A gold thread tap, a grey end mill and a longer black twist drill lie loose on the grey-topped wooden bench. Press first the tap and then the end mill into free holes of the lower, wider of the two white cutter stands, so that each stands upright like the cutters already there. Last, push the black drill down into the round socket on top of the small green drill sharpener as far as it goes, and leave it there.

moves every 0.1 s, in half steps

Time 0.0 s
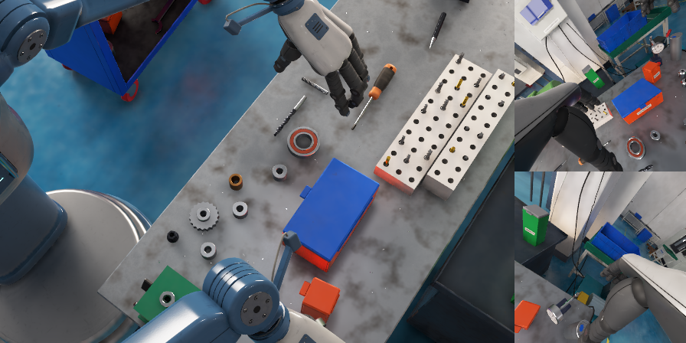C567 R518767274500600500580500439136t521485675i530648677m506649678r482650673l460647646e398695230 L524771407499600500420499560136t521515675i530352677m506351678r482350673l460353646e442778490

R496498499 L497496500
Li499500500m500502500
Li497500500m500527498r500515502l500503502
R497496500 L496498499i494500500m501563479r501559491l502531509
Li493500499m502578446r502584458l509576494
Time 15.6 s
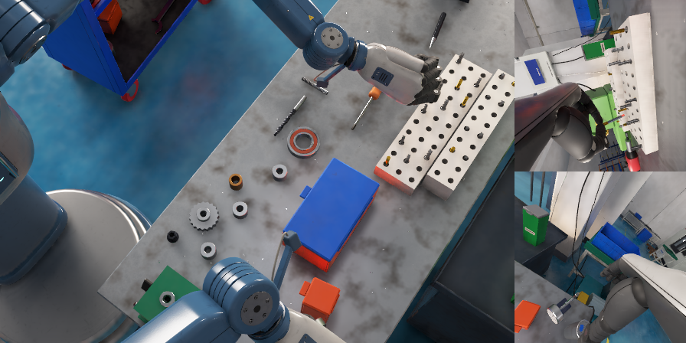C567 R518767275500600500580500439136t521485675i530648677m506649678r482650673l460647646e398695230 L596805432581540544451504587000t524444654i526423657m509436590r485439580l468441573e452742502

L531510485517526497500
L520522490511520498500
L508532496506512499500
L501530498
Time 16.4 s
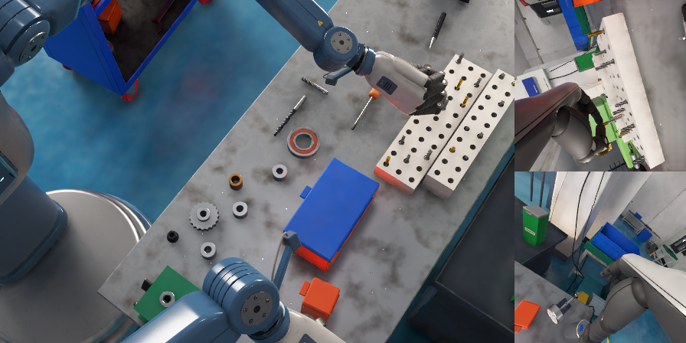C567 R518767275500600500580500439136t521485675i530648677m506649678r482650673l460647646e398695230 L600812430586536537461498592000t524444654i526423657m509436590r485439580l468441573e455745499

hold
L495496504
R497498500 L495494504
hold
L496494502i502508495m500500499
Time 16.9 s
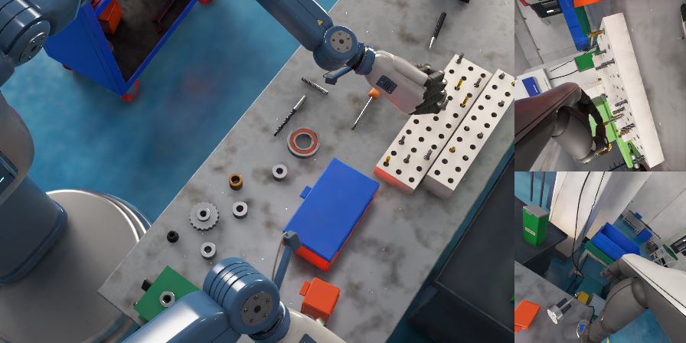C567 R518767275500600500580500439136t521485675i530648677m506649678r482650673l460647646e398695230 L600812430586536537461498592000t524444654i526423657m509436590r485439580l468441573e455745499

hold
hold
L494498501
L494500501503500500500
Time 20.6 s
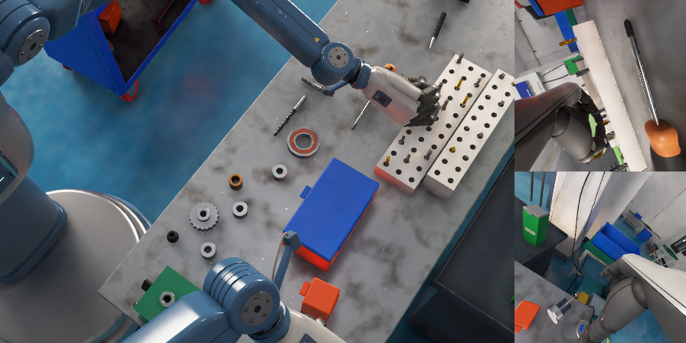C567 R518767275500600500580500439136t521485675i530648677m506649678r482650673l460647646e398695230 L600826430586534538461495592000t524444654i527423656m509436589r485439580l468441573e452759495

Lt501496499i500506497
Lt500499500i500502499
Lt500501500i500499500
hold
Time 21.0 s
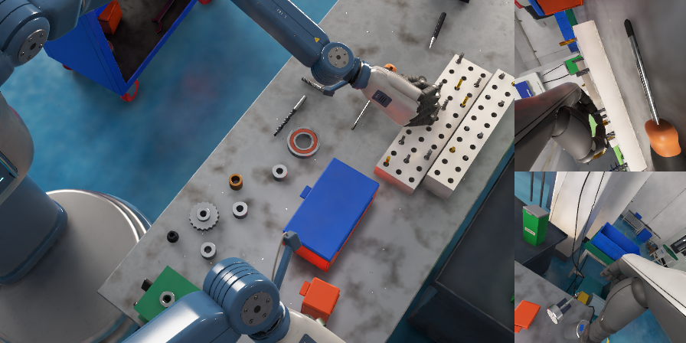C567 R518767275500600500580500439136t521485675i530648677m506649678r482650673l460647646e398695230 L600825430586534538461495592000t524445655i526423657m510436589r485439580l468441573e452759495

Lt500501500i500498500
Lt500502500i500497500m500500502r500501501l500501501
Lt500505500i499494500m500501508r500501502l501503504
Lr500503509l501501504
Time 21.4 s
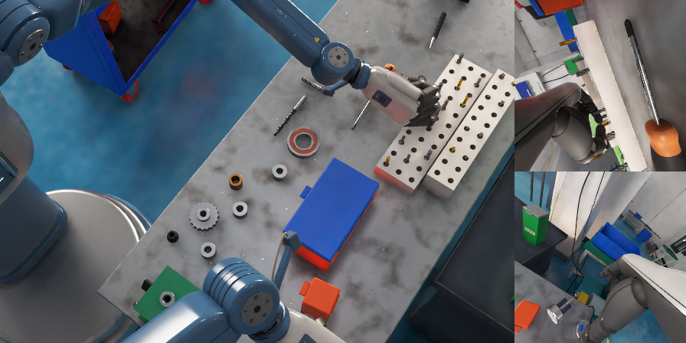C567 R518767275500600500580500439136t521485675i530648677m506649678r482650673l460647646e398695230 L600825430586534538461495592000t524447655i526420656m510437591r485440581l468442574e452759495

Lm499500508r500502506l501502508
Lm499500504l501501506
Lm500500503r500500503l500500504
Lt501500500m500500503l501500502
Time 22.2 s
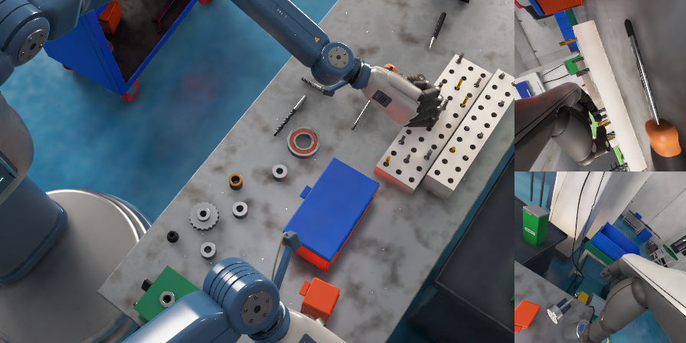C567 R518767275500600500580500439136t521485675i530648677m506649678r482650673l460647646e398695230 L600825430586534538461495592002t525450655i526416657m509438602r486442592l470444584e452759495

Lm500500503r500501502
hold
hold
L497474500t500502500i500498500
L496452499500498500500t500504500i499496500
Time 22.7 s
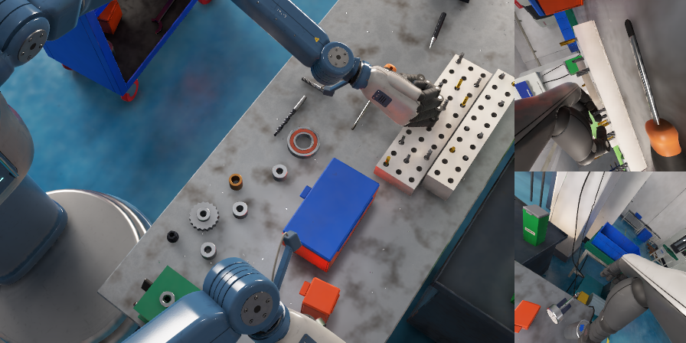C567 R518767275500600500580500439136t521485675i530648677m506649678r482650673l460647646e398695230 L600824431586534538461495592002t525450654i526416657m509438605r486443594l470445585e452758496

L484446501492488501500i499497500
L469462505483478503500
L461478506479472502500
L461486509477470501500
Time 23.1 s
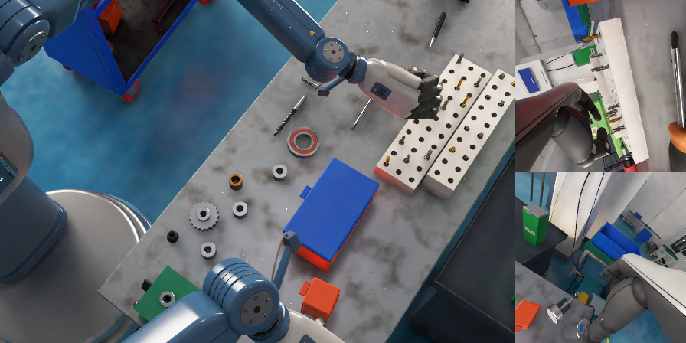C567 R518767274500600500580500439136t521485675i530648677m506649678r482650673l460647646e398695230 L595816432580540545450503587007t524454655i525413657m509438605r486443594l470445585e451754499

L461492509477468501500
L461492509477468501500
L460492508477468501500e481546489
L460492511477468501500
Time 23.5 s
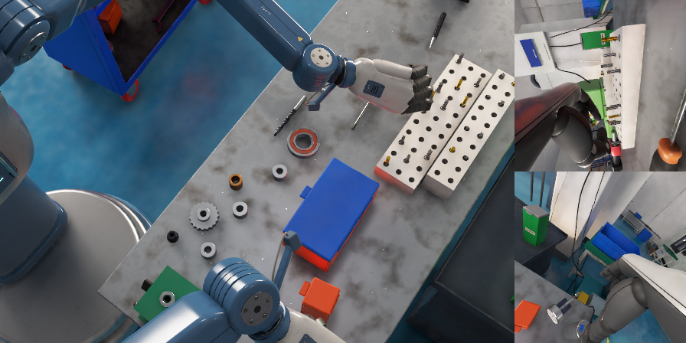C567 R518767275500600500580500439136t521485675i530648677m506649678r482650673l460647646e398695230 L587816434569549553433517572007t524454655i525413657m509438605r486443594l470445585e446762498

L460492511477468501500
L461492509476468502500
L461492509476468502500
L463492510479468502500
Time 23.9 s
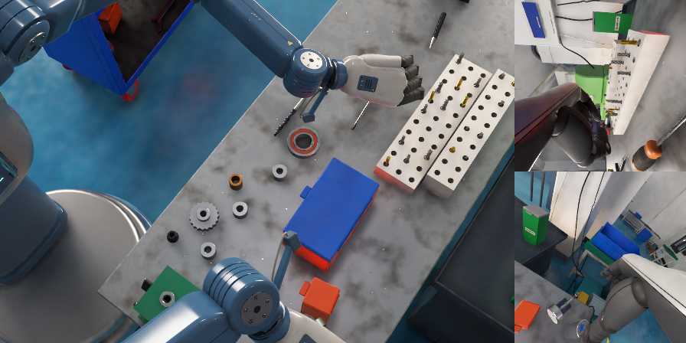C567 R518767275500600500580500439136t521485675i530648677m506649678r482650673l460647646e398695230 L579815436556560557419526552007t524454655i525413657m509438605r486443594l470445585e440771496

L461492509479468502500
L463490510479468502500
L463492510476468502500e494544471
L463494510476468502500e495542469
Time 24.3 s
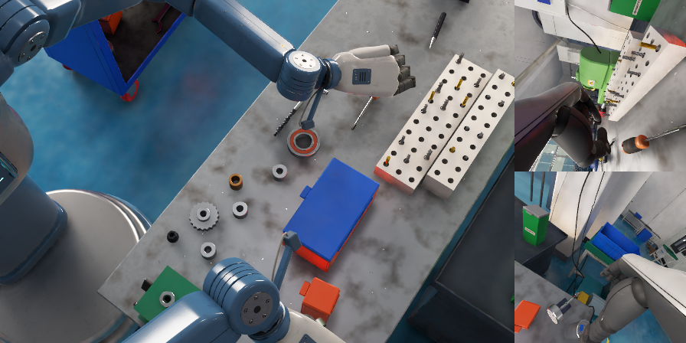C567 R518767275500600500580500439136t521485675i530648677m506649678r482650673l460647646e398695230 L572814439544569557411531532007t524454655i525413657m509438605r486443594l470445585e436780492

L460498511478468504500e492544467
L458500514478468504500e490544466
L458506514478468504500e487544466
L457510515479468502500e486544465
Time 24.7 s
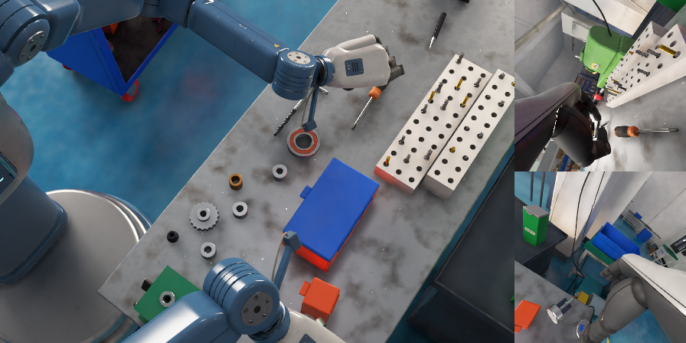C567 R518767275500600500580500439136t521485675i530648677m506649678r482650673l460647646e399695230 L563815442529581551406533502007t524454655i525413657m509438605r486443594l470445585e432789487

L455510514478468504500e486542465
L452510515478468504500e486542465
L452510515478468504500e484540464
L454512516478468504500e484538464
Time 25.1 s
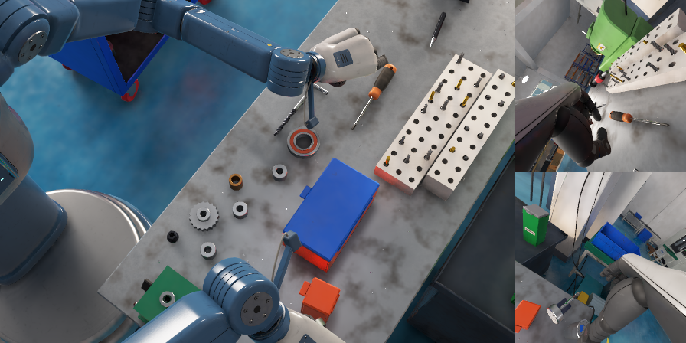C567 R518767275500600500580500439136t521485675i530648677m506649678r482650673l460647646e399695230 L553818445518589541407529477007t524454655i525413657m509438605r486443594l470445585e426797481

L454512516478468504500e485536462
L454514516478468504500e485536462
L454512516478468504500e485534462
L454512516478468504500e485532462
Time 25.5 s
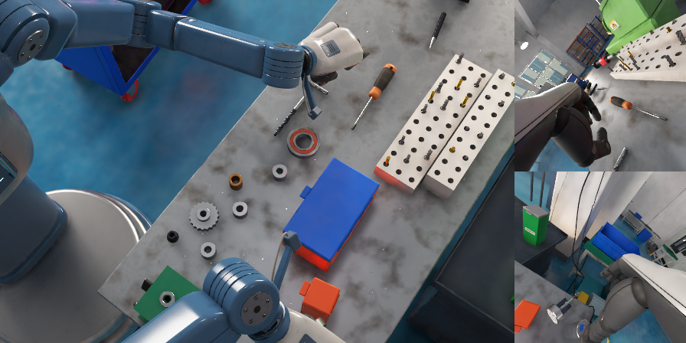C567 R518767275500600500580500439136t521485675i530648677m506649678r482650673l460647646e399695230 L544822448509596528415522452007t524454655i525413657m509438605r486443594l470445585e421804475

L454512516478468504500
L454514516478468504500
L453518518478468504500
L453522518478470504500
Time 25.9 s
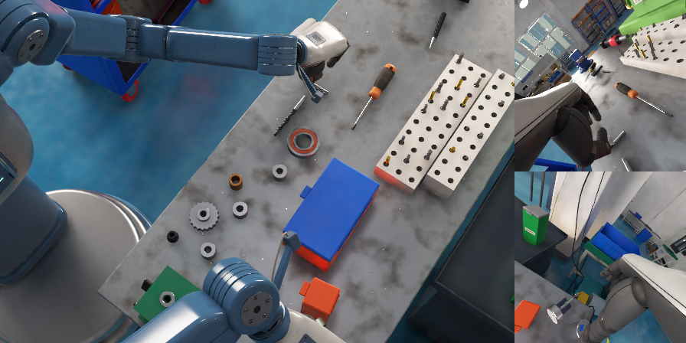C567 R518767275500600500580500439136t521485675i530648677m506649678r482650673l460647646e399695230 L534825451503599513428511432007t524454655i525413657m509438605r486443594l470445585e415811467

L457532515480474503500
L462542512485480504500e472520474
L471542509490486503500
L481530506494490501500
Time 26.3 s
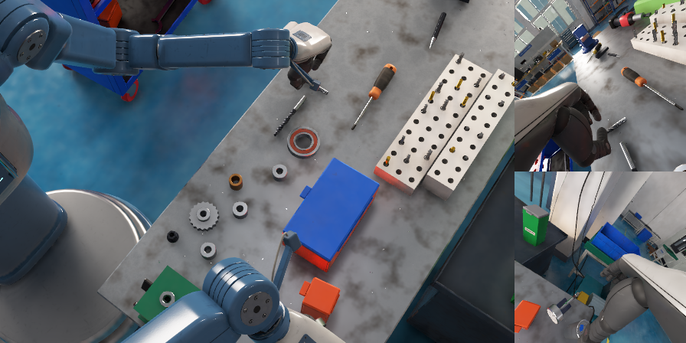C567 R518767275500600500580500439136t521485675i530648677m506649678r482650673l460647646e399695230 L527832453500600501438501422007t524454655i525413657m509438605r486443594l470445585e407816462

L489514502
hold
L497498500
L497498500
hold
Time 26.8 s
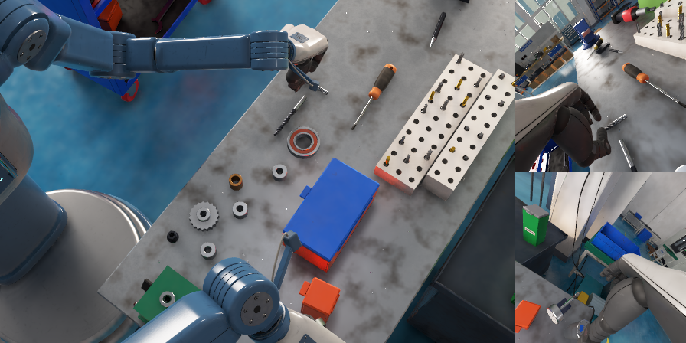C567 R518767275500600500580500439136t521485675i530648677m506649678r482650673l460647646e399695230 L526835454500600500440500420007t524454655i525413657m509438605r486443594l470445585e406817461

hold
L497502498
L497508498500502500500
L497514498
L497516500
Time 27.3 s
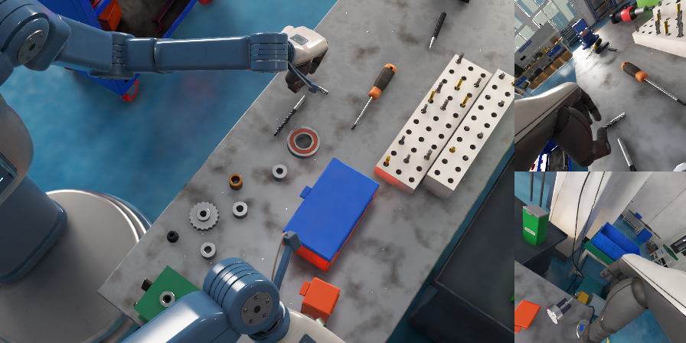C567 R518767275500600500580500439136t521485675i530648677m506649678r482650673l460647646e399695230 L525837453499600500440499420007t524454655i525413657m509438605r486443594l470445585e405817461

L497518500
L498516499500502500500
L498514499
L498510499
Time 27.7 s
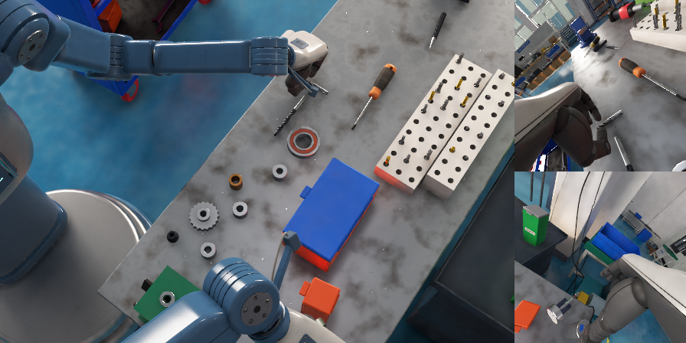C567 R518767275500600500580500439136t521485675i530648677m506649678r482650673l460647646e399695230 L526841453499600500439499421007t524454655i525413657m509438605r486443594l470445585e404817460

L497506500
L497502500
hold
hold
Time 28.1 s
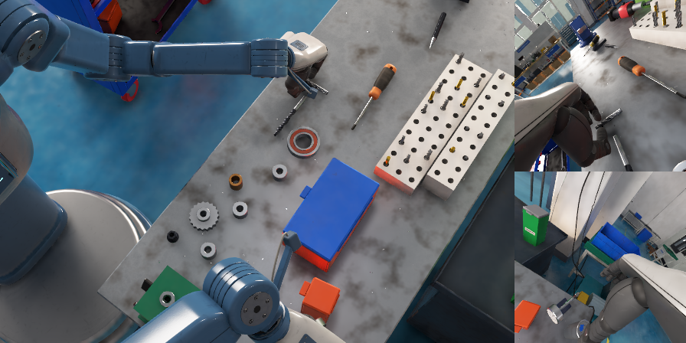C567 R518767275500600500580500439136t521485675i530648677m506649678r482650673l460647646e399695230 L526843453499600500439499421007t524454655i525413656m509438605r486443594l470445585e403818460

hold
hold
L498498499
L498500499
hold
L497500500
Li500499500
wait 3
Lt500496500i500502501
Lt500495500i500504501
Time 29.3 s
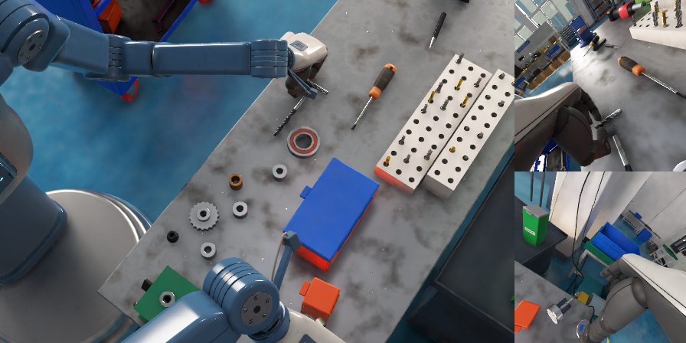C567 R518767275500600500580500439136t521485675i530648677m506649678r482650673l460647646e399695230 L526843453499600500439499421007t525454654i525413656m509438605r486443594l470445585e403818460

hold
Lt500497500i500504500
Lt500498500i501504500
Lt500497500i501504500
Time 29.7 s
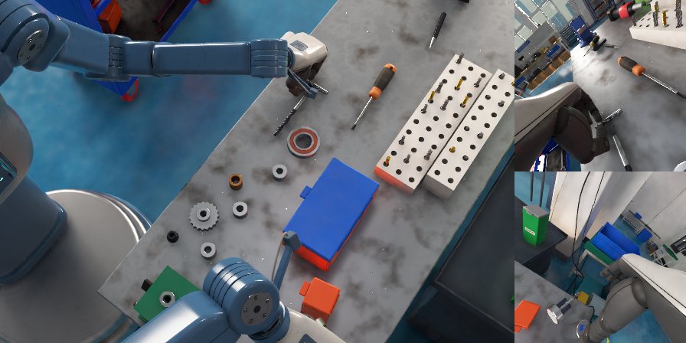C567 R518767275500600500580500439136t521485675i530648677m506649678r482650673l460647646e399695230 L526843454499600500439499421000t525449655i526418656m509438605r486443594l470445585e403818460

Lt500497500i500504501
Lt500496500i500504501
Lt500501500i500500501
Lt500499499i500501499m500500498r500500498l500499498
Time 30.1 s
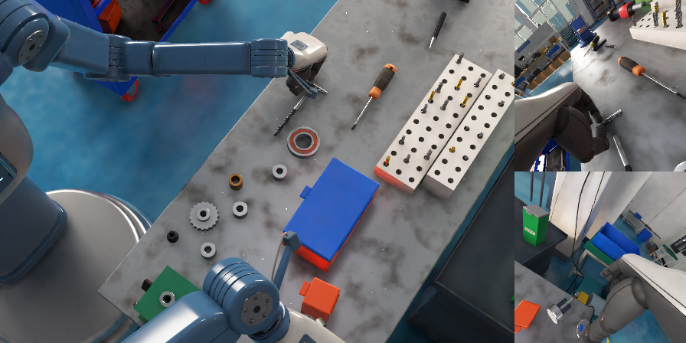C567 R518767275500600500580500439136t521485675i530648677m506649678r482650673l460647646e399695230 L526843453499600500439499421000t524447655i526421657m509438605r486443594l470445585e403818460

Lt500498498i500502498m500501495r500500496l501500496
Lt500496498i500503498r500500496
Lm500500495r500500496l501499496
Lm500500495r500500496l501499496
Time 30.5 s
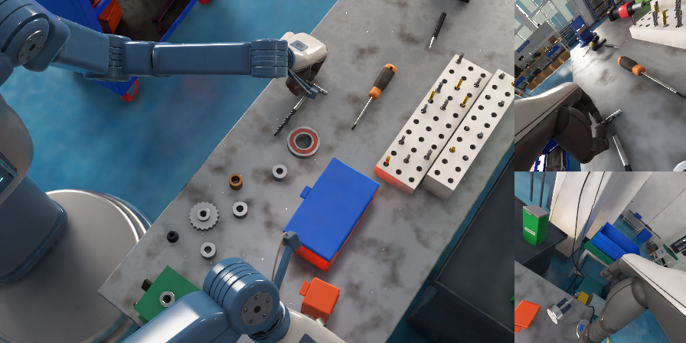C567 R518767275500600500580500439136t521485675i530648677m506649678r482650673l460647646e399695230 L526843453499600500439499421000t524446654i526421655m509438599r486443589l470444580e403818460

Lr500499496
Lm500500496r500499496l500499497
Lm500500496r500499496l500499497
L498494499
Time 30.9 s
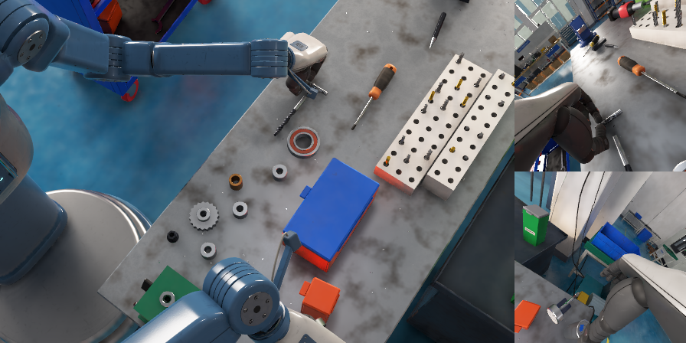C567 R518767275500600500580500439136t521485675i530648677m506649678r482650673l460647646e399695230 L526843453499600500439499421000t524446654i526421655m509438595r486442584l470443577e403818460

L498488499m500499497r500498498l500499497
L501476498
L504466495
L507458493r499499499
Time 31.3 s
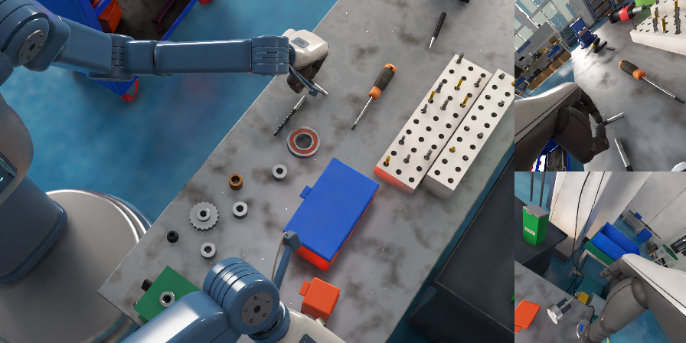C567 R518767275500600500580500439136t521485675i530648677m506649678r482650673l460647646e399695230 L526839453499600500439499421000t524446654i526421656m509437592r486441582l469442574e405817460

L509456491
L507454493
L506456495
L505460496e531490505
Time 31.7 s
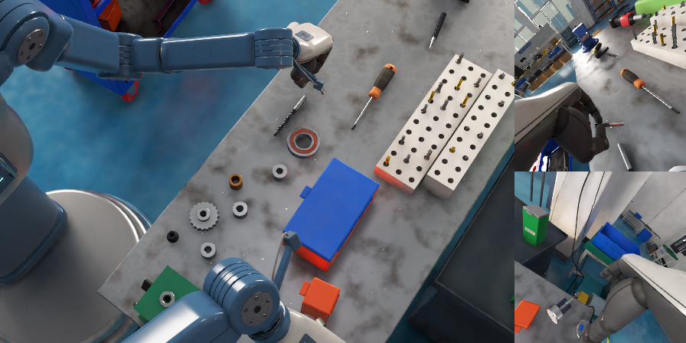C567 R518767275500600500580500439136t521485675i530648677m506649678r482650673l460647646e399695230 L528830452499600500439500421000t524446654i526421656m509437592r485440582l469442574e410816459

L502468497e528492506
L501476498e520494502
Le513498499
L498494499
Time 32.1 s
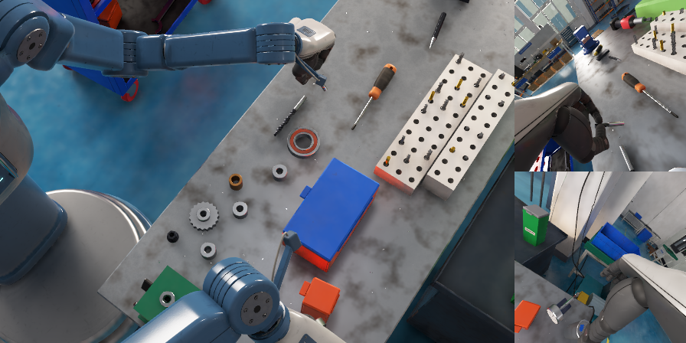C567 R518767275500600500580500439136t521485675i530648677m506649678r482650673l460647646e399695230 L529826451499600500439499421000t524446654i526421656m509437592r485440582l469442574e413815460

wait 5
L498498499
hold
hold
hold
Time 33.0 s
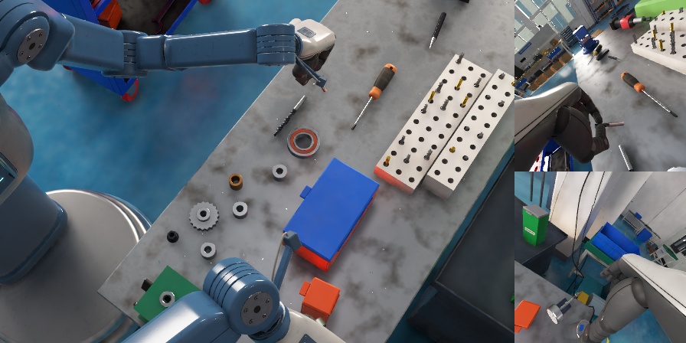C567 R518767275500600500580500439136t521485675i530648677m506649678r482650673l460647646e399695230 L529827451499600500439499421000t524446654i526421656m509437592r485440582l469442574e413815460

L506488495503506500500t501496499i501505498
L515480489508514499500t501494498i501507497m500499499r500499499l500499499
L529470481513522499500m500499498r500499498
L536466474517528500500t501493497
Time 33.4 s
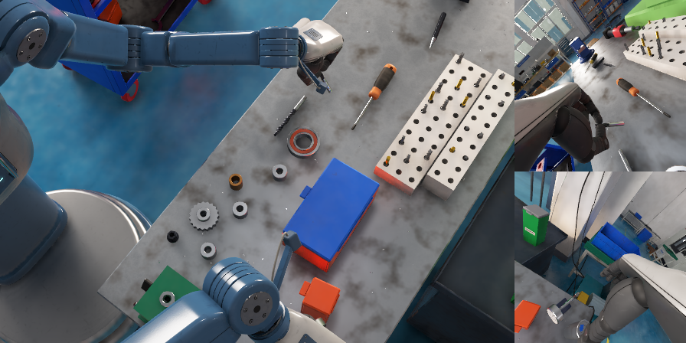C567 R518767275500600500580500439136t521485675i530648677m506649678r482650673l460647646e399695230 L532824449499600505432503427000t524446655i526422656m509436591r486440581l469441573e417813463

L542462473520532500500i501507496
L540462472518534499500m500500499r500499499e541464535
L539462474518534499500
L539462474518534499500
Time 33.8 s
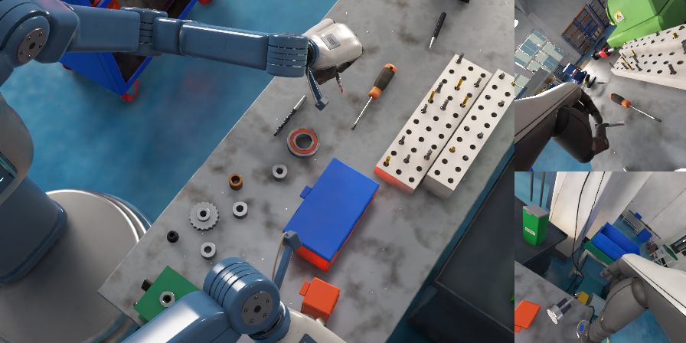C567 R518767275500600500580500439136t521485675i530648677m506649678r482650673l460647646e399695230 L543816444502598522415514449000t524446655i526422656m510436589r486439580l469441573e426806470

L540464472518532499500
L540464472517532497500
L537466473516534499500
L537468473516534499500
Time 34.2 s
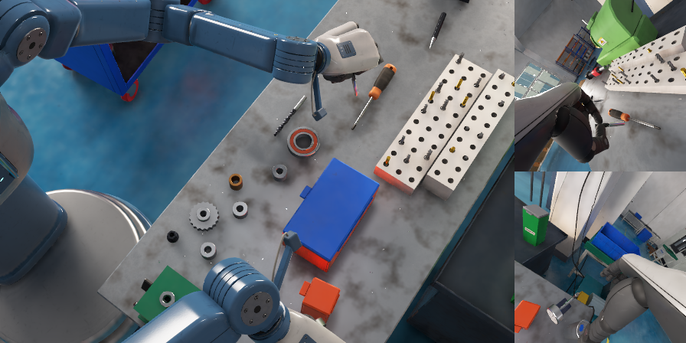C567 R518767275500600500580500439136t521485675i530648677m506649678r482650673l460647646e399695230 L550810439507594533407518469000t524445654i526422656m510436589r486439580l469441573e434799475

L540476472517534497500e534460525
L541486471518534499500
L542492473518534499500
L542496473517534497500
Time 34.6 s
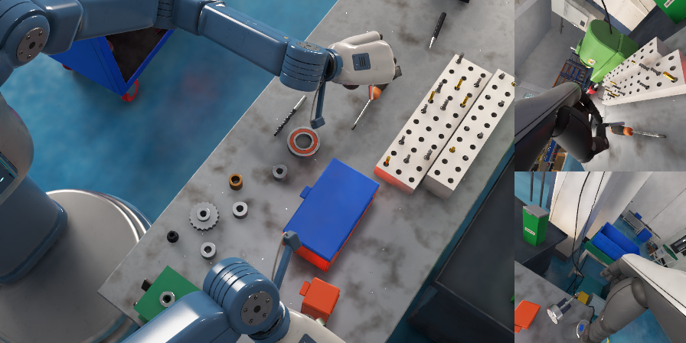C567 R518767275500600500580500439136t521485675i530648677m506649678r482650673l460647646e399695230 L561807433517588544402520498000t524445654i526421656m510436589r486439580l469441573e441790480

L542496473517534497500
L540496472517534497500
L542494473517534497500
L542494473516534499500
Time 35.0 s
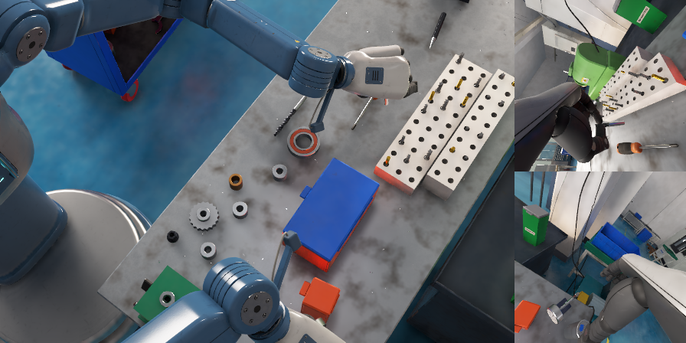C567 R518767275500600500580500439136t521485675i530648677m506649678r482650673l460647646e398695230 L571807428528581551405519523000t524445654i526421656m510436589r486439580l469441573e446783483

L540494472516534499500e528460513
L540494472517534497500e528458513
L542494473517534497500
L540496475516534499500
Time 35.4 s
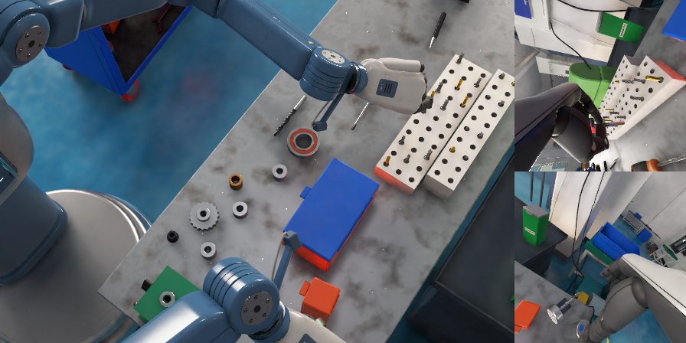C567 R518767275500600500580500439136t521485675i530648677m506649678r482650673l460647646e398695230 L580806422540574554413513547000t524445655i526421656m510436589r486439580l469441573e452774485

L540494475516536499500
L538498475516534499500
L531510481511528498500
L521524485507520497500
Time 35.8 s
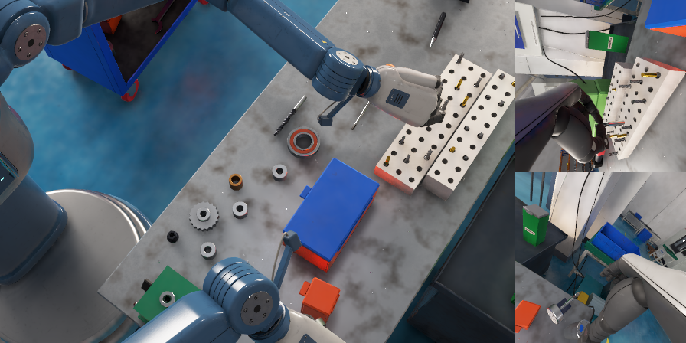C567 R518767275500600500580500439136t521485675i530648677m506649678r482650673l460647646e398695230 L588807418550568553423507564000t524446655i526421656m510436589r486439580l469441573e457767486

L509532494501512498500
L500530497
L497518500
hold
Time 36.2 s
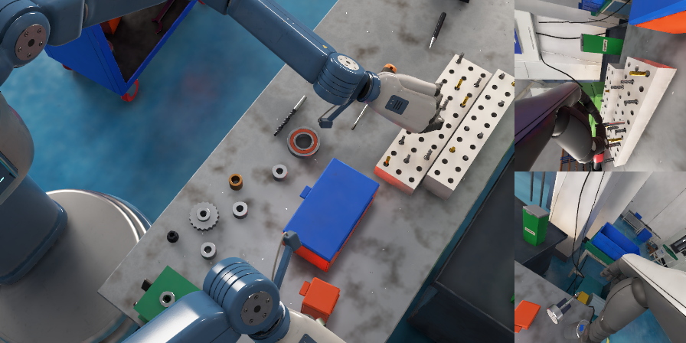C567 R518767275500600500580500439136t521485675i530648677m506649678r482650673l460647646e398695230 L590813417553567551427507568000t524446655i526421656m510436589r486439580l469441573e456769486

hold
L496496499
hold
hold
L496500499504500498500
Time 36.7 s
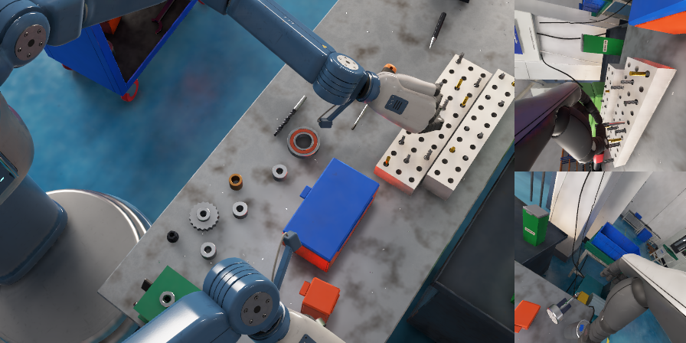C567 R518767275500600500580500439136t521485675i530648677m506649678r482650673l460647646e398695230 L590813417554567551427507568000t524446655i526421656m510436589r486439580l469441573e456769486

L494502501505500496500
L494504498504500498500
L496502499
hold
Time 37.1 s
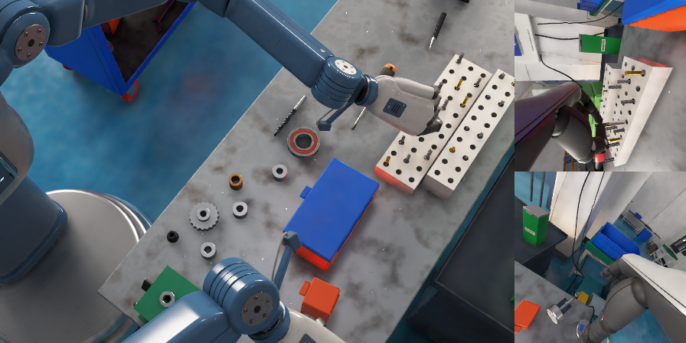C567 R518767275500600500580500439136t521485675i530648677m506649678r482650673l460647646e398695230 L589814417554565553427506568000t524446655i526421656m510436589r486439580l469441573e456770485

L497498500501500498500
hold
hold
hold
L499496502
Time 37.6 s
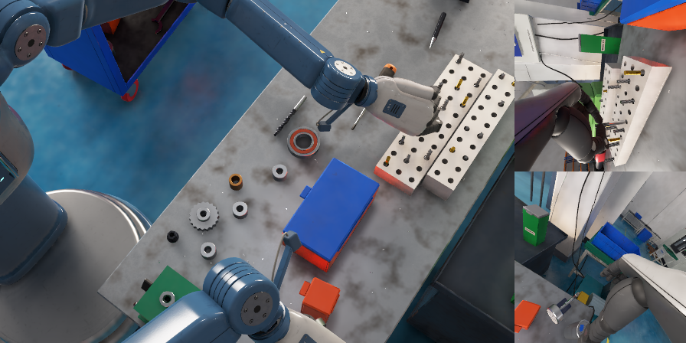C567 R518767275500600500580500439136t521485675i530648677m506649678r482650673l460647646e398695230 L589815417555565553427506568000t524446655i526421656m510436589r486439580l469441573e456771485

L500498503
L499502502
L497504500
L497504500
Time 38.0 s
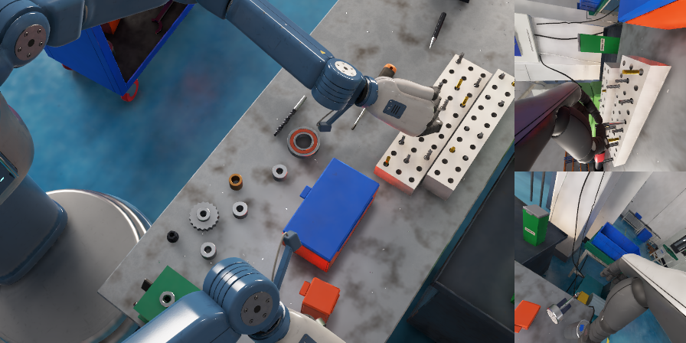C567 R518767275500600500580500439136t521485675i530648677m506649678r482650673l460647646e398695230 L590816417555565553427506568000t524446655i526421656m510436589r486439580l469441573e456771485

L496504502
L496506502
L497508500
L497508500
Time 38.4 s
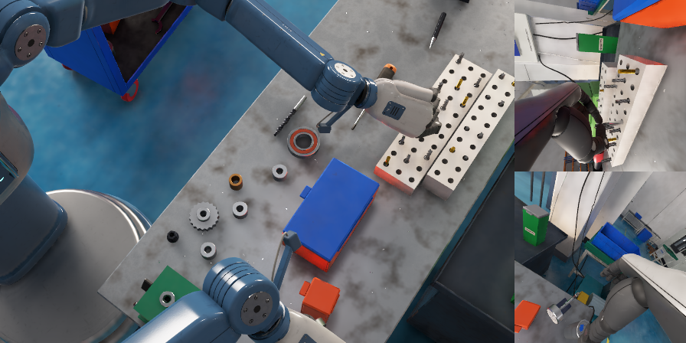C567 R518767275500600500580500439136t521485675i530648677m506649678r482650673l460647646e398695230 L590818418555565553427506568000t524446655i526421656m510436589r486439580l469441573e455772484

L497508500
L497508500
L497508498
L497506498
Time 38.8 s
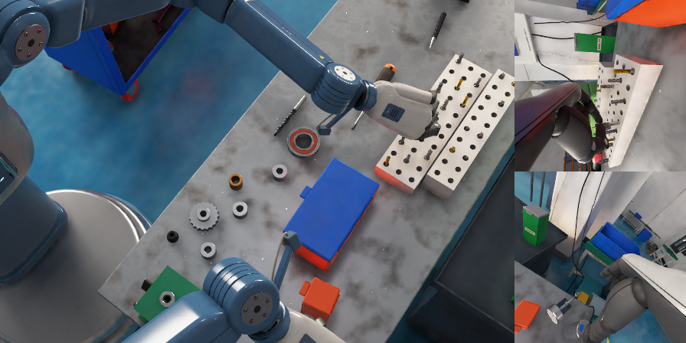C567 R518767275500600500580500439136t521485675i530648677m506649678r482650673l460647646e398695230 L590820417555565553427506568000t524446655i526421656m510436589r486439580l469441573e455774484

L497506500
L497508500
L497508500
L497508500
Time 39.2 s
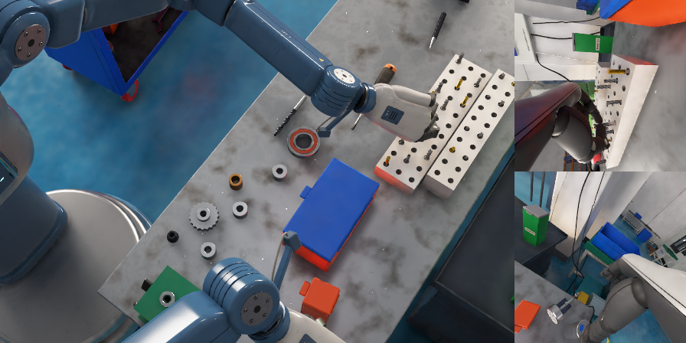C567 R518767275500600500580500439136t521485675i530648677m506649678r482650673l460647646e398695230 L590823418555565553427506568000t524446655i526421656m510436589r486439580l469441573e454775483

L497506500
L496508499
L497508500t501494498i502508496l501500499
L497506500
